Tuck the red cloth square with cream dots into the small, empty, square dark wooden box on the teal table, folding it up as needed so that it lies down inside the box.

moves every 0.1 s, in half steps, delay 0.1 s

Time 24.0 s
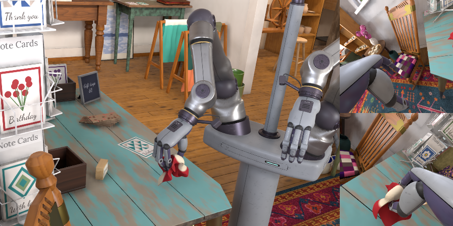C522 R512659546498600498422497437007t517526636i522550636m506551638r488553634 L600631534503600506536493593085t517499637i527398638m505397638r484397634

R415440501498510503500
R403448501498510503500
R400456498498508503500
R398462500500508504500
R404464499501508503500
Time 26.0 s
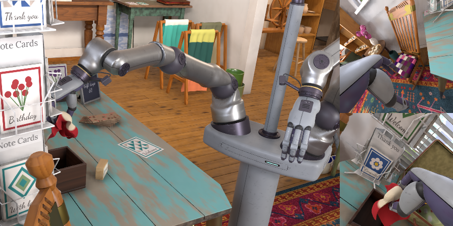C522 R430636544490599492421487439007t517527636i522550636m505551638r488553634 L600631534503600506536493593085t517499637i527398638m506397638r484397634

hold
R500502500
R500508500
R499518502501500498500
R499536502502500497500
R499552502502500497500
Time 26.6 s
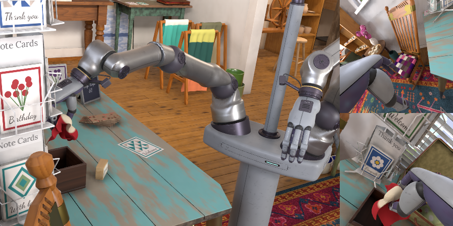C522 R430640544491599493421489439007t517527636i522550636m505551638r488553634 L600631534503600506536493593085t517499637i527398638m505397638r484397634

R501558503502500497500
R501558503503500495500
R502560501503500495500
R501558498504498498500
R501554498504498498500
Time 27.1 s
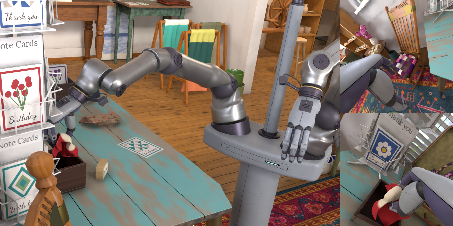C522 R430658544495600496422494438007t517527636i522550636m506551638r488553634 L600631534503600506536493593085t517499637i527398638m505397638r484397634

R500550496502500497500
R499540497502500497500
R501536498502500497500
R500524500
R500518500
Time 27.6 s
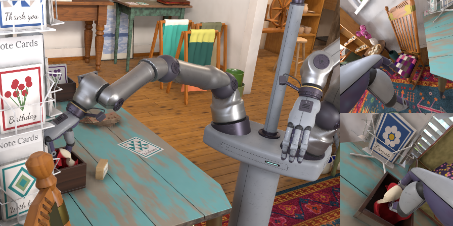C522 R431667544498600498421497438007t517527636i522550636m505551638r488553634 L600631534503600506536493593085t517499637i527398638m505397638r484397634

R498508499
hold
hold
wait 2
Ri500498499m500500498r500502500
R500498500t500503499i501510502m500512500r499508500
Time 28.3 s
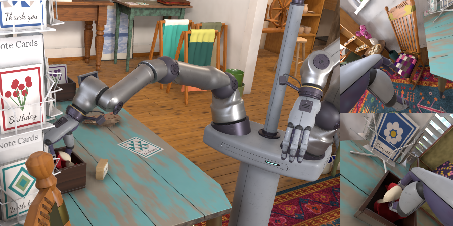C522 R431668544498600498421497438007t517527636i522550636m506551638r488553634 L600631534503600506536493593085t517499637i527398638m505397638r484397634

Rt500498501i502521503m500524501r498519500
Rt499495501i502524502m500527502r498521500
Ri502518500m500517500r499514500
Ri501511499m500507499r499510499
Rt500499500r499506499
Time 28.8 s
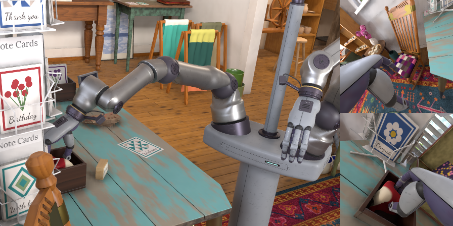C522 R431668544498600498421497438037t516524637i525576639m505579638r486575634 L600631534503600506536493593085t517499637i527398638m505397638r484397634

hold
Rm500502500r500502500
hold
R499498502
Rm500502500
R500496500
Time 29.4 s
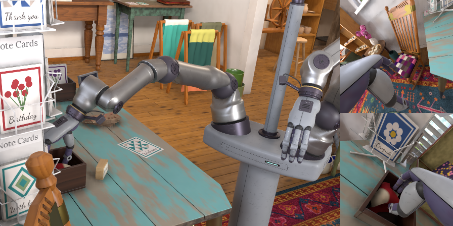C522 R430668544497600498421497438040t516523637i525580638m506580638r486580634 L600631534503600506536493593085t517499637i527398638m505397638r484397634

R501494498m500500501
R501492498m500499500
R502488501
R503478502
R506468506
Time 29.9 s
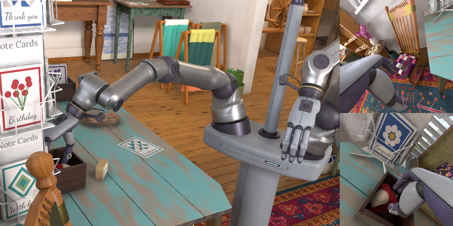C522 R431665544497600498421497438040t516523637i525580638m506580638r486580634 L600631534503600506536493593085t517499637i527398638m506397638r484397634

R509460508
R513448510
R516444512
R512446515
R509456513
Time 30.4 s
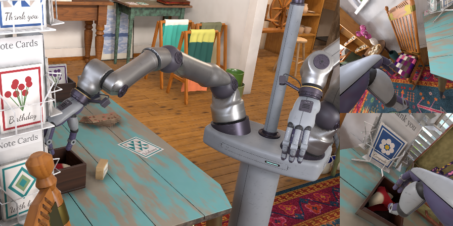C522 R434652547497600498421496438040t516523637i525580638m505580638r486580634 L600631534503600506536493593085t517499637i527398638m506397638r484397634

R507468507
R505482503
hold
hold
hold
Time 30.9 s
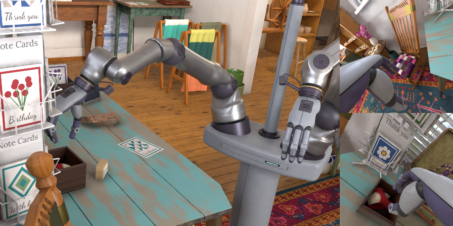C522 R435646548497600498421497438040t516523637i525580638m506580638r486580634 L600631534503600506536493593085t517499637i527398638m505397638r484397634

Rt505502500i500505500m500501500
Rt532518497i503526499m500515504r500505501
Rt553541484i505551490m500544502r498523502
Rt552561465i506561478m500569489r496548495
Rt522568452i506550472m500567475r494566478
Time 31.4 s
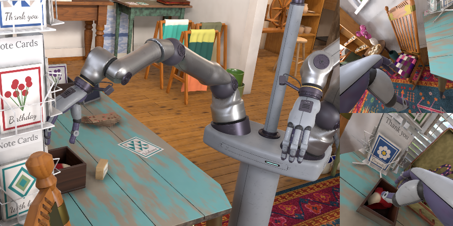C522 R435646548498600498421497438050t570559623i530628630m506622640r483604635 L600631534503600506536493593085t517499637i527398638m506397638r484397634

Rt492556457i503530477m500543476
Rt485531477r497527482
Rt493511491i500502497m500505496
Rt499500500i498485511m500492506r500499501
Rt502497503i496463519m500471516r502485510
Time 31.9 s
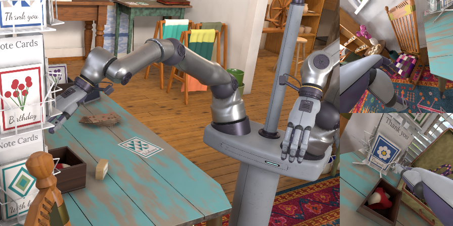C522 R435646548498600498421497438030t566612582i533653611m506663618r478654613 L600631534503600506536493593085t517499637i527398638m505397638r484397634

Rt503496503i495452516m500452517r504461517
Rt505495502i496459507m500454510r505453512
Rt505496501i498476500m500466501r504459504
Rt503498501i499489499
Rt501498502
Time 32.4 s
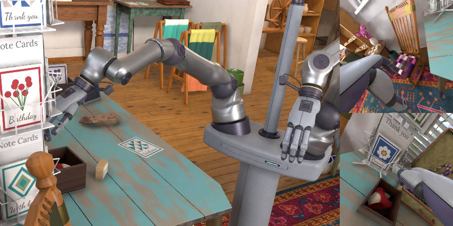C522 R435646548497600498421497438000t572606586i527600626m506605634r484599628 L600631534503600506536493593085t517499637i527398638m505397638r484397634

Rt499499502
R504502500499500497500
R511506502497500493500
R520512503494500487500
R529520502489500479500
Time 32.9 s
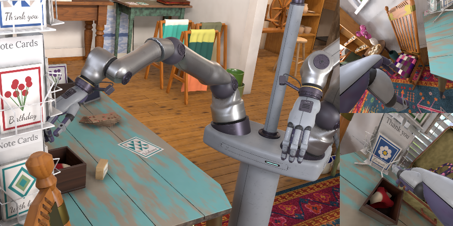C522 R437648548503600496421499438000t570605588i527598626m506603633r484597627 L600631534503600506536493593085t517499637i527398638m506397638r484397634

R534528502488500478500
R530534505491500480500
R523542505493500484500
R511546505
R503550502
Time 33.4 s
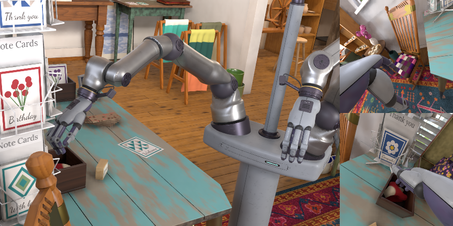C522 R445658549518598488422507438000t570605588i527598626m505603633r484597627 L600631534503600506536493593085t517499637i527398638m505397638r484397634

R501552498
R500552500
R499548502
R499542502
R500528500
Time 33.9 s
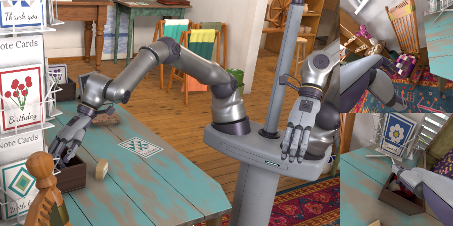C522 R445671549518598488422507438000t570605588i527598626m506603633r484597627 L600631534503600506536493593085t517499637i527398638m505397638r484397634

R501516498
Rm500499500
hold
Ri500500499
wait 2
R501488503
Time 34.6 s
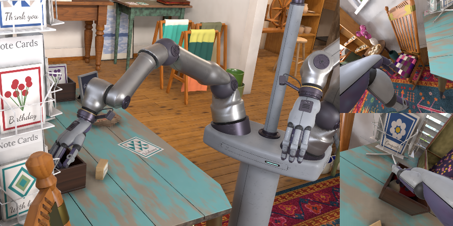C522 R445673549517598488422506438000t570605588i527598625m505602633r484597627 L600631534503600506536493593085t517499637i527398638m506397638r484397634

R501472503
R501448503
R502430504
R502422508
R504424517501502503500
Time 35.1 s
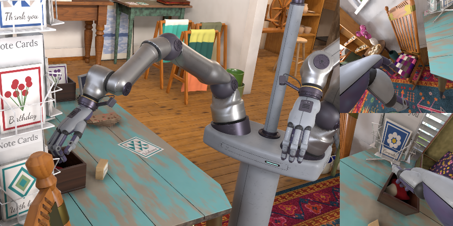C522 R445658550517598488422506438000t570605588i527598625m506602633r484597627 L600631534503600506536493593085t517499637i527398638m505397638r484397634

R514430537504504509500
R525438558505506515500
R534444571506508518500
R543448574506508520500
R546452574504506519500
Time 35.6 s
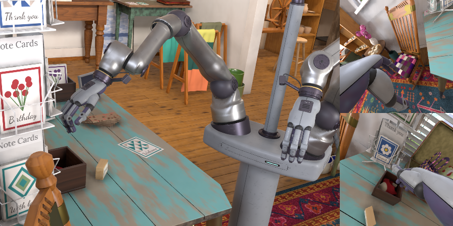C522 R452641566502600491418497443000t570605588i527598625m506602633r484597627 L600631534503600506536493593085t517499637i527398638m506397638r484397634

R540460572504506517500
R529472556504504512500
R518482535504502509500
R509492515502502504500
hold
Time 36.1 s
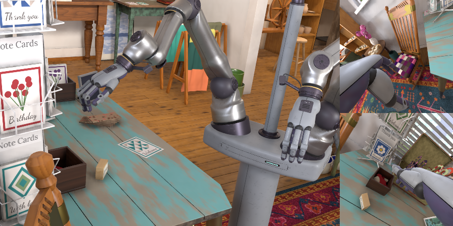C522 R459634578491599494416489446000t570605588i527598625m505602633r484597627 L600631534503600506536493593085t517499637i527398638m505397638r484397634

R500502500
hold
hold
hold
hold
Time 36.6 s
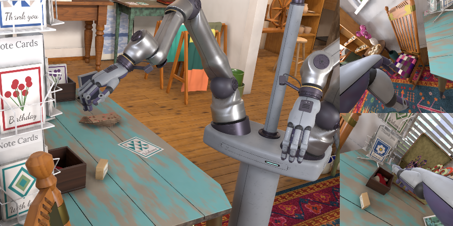C522 R459634578491599494416489446000t570605588i527598625m506602633r484597627 L600631534503600506536493593085t517499637i527398638m506397638r484397634

hold
hold
hold
hold
hold
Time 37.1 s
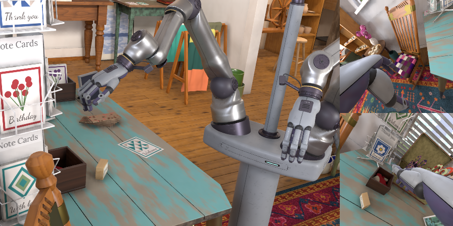C522 R459634578491599494416489446000t570605588i527598625m505602633r484597627 L600631534503600506536493593085t517499637i527398638m506397638r484397634

done
